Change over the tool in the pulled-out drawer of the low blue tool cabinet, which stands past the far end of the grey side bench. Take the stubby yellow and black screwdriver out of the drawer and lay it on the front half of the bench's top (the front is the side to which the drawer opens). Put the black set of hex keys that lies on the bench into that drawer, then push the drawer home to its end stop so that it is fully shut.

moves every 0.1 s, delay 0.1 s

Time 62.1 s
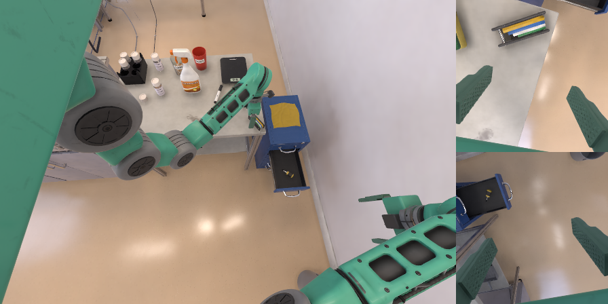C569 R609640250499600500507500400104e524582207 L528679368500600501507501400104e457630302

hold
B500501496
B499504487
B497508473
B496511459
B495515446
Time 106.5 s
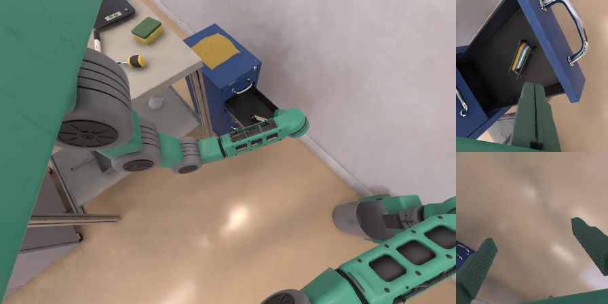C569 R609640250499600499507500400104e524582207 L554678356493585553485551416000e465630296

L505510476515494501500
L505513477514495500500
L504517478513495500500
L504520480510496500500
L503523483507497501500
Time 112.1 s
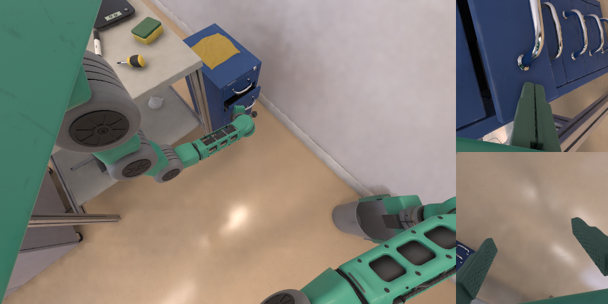C569 R609640250499600500507500400104e524582207 L510703395484562577494577437000e446635292

L492499509
L494499508
L495500507
hold
L498500503
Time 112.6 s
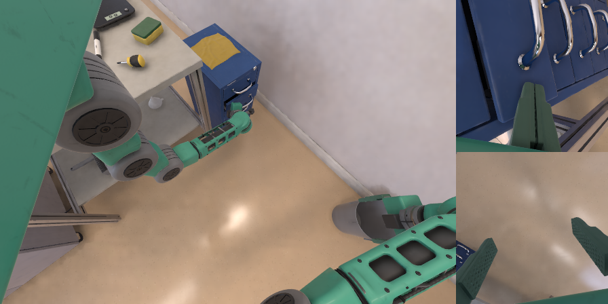C569 R609640250499600500507500400104e524582207 L506703399484562577494577437000e446635292

hold
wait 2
L498500503
L497500504
L497500504
L497499504
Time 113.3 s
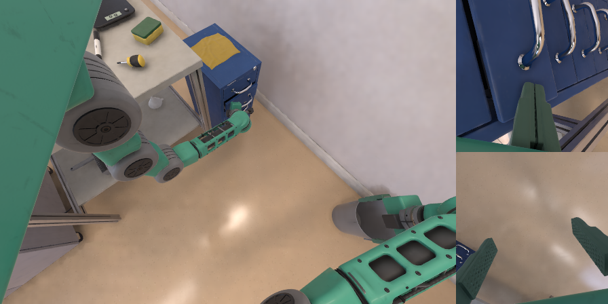C569 R609640250499600499507500400104e524582207 L506703400483562577494577437000e446635292

L497499504
L497499504
L497499505
L497499505
L497499505
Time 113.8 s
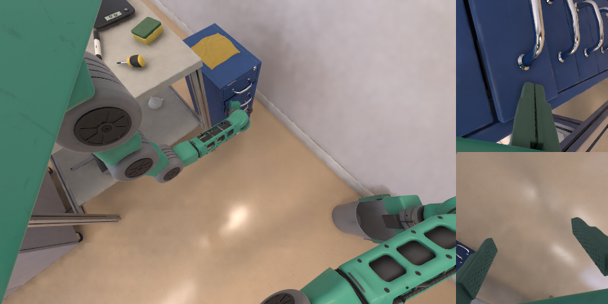C569 R609640250499600500507500400104e524582207 L504703401483562577494577437000e446635292

L497499504
L497499504
L497500504
L497500504
L497500504
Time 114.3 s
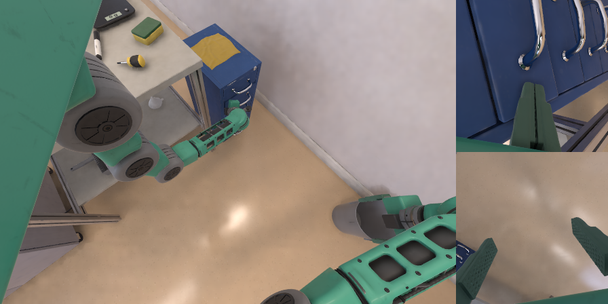C569 R609640250499600500507500400104e524582207 L503702403483562577494577437000e446635292

L497500503
L497500503
L498500503
L497500503
L497500504
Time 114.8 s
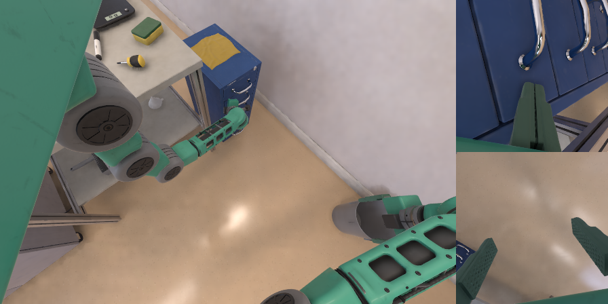C569 R609640250499600500507500400104e524582207 L502702404483562577494577437000e447635292

L496500505
L495500506
L494500507
L494500508
L497499503
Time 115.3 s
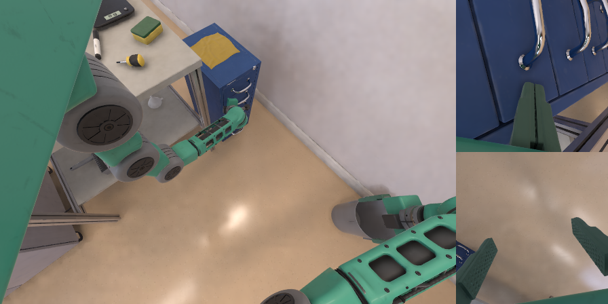C569 R609640250499600499507499400104e524582208 L502702404484562577494577437000e446635292

hold
hold
hold
hold
hold
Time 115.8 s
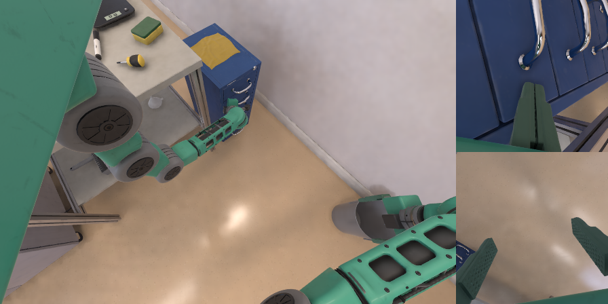C569 R609640250499600499507500400104e524582208 L502702404484562577494577437000e446635292

L499499500
L502498496
L507495489
L512494481500500500540
L516491476500500500540
L516489476500500500540
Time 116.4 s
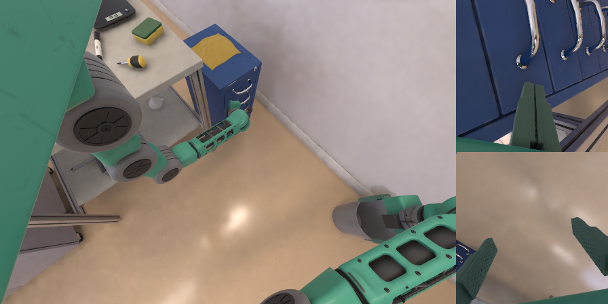C569 R609640250499600500507500400104e524582207 L505700399483562577494577437000e445635291

L515487477500500500540
L514486477500500500540
L515485476500500500540
L514485475500500500540
L514485476500500500540
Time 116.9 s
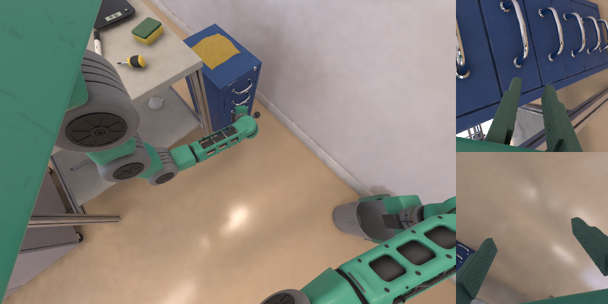C569 R609640250499600500507500400104e524582207 L513694387484561577494578437032e443634289

L513484478500500501540
L511485479499500500540
L511485480500500500540
L509487483500500500540
L508489486500499500532
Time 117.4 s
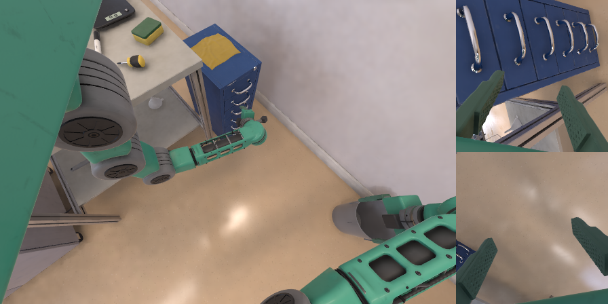C569 R609640250499600500507500400104e524582207 L519686376484561577494578437077e441634289

L505492490
L504494493
hold
L500499498
hold
